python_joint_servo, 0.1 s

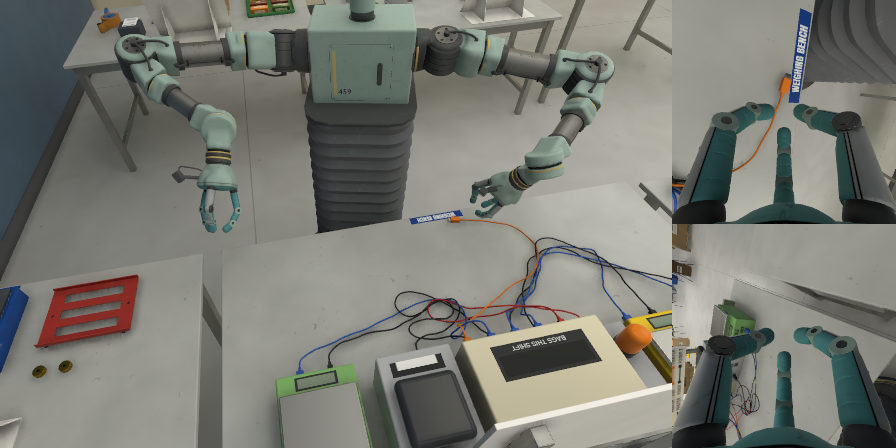R joints -64 110 45 135 47 -67 -73, 502 -334 224, 74 0 -67, -67 0 -74, 27, tips 0 -21 146, 19 11 147, -18 11 147. L joints 71 82 -94 116 131 -85 107, 284 354 102, -26 -39 -88, -50 -73 47, 26, tips 0 21 146, 18 -11 147, -18 -10 146. Torso joints 436. Base. Camera 1107 27 934, -66 -8 -75, -7 100 -4
right.servo_j([-1.114, 1.928, 0.778, 2.356, 0.822, -1.162, -1.273])
right.gripper.move(0.027)
right.move_thumb(0.000, -0.021, 0.146)
right.move_index(0.019, 0.011, 0.147)
right.move_middle(-0.018, 0.011, 0.147)
left.servo_j([1.237, 1.429, -1.648, 2.018, 2.284, -1.485, 1.859])
left.gripper.move(0.026)
left.move_thumb(0.000, 0.021, 0.146)
left.move_index(0.018, -0.011, 0.147)
left.move_middle(-0.018, -0.010, 0.146)
torso.move(0.436)
base.move(0.000, 0.000, 0.000)

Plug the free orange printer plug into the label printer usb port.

right.servo_j([-1.115, 1.929, 0.778, 2.355, 0.822, -1.162, -1.273])
left.servo_j([1.135, 1.530, -1.682, 1.960, 2.382, -1.258, 1.750])
left.move_middle(-0.018, -0.010, 0.147)
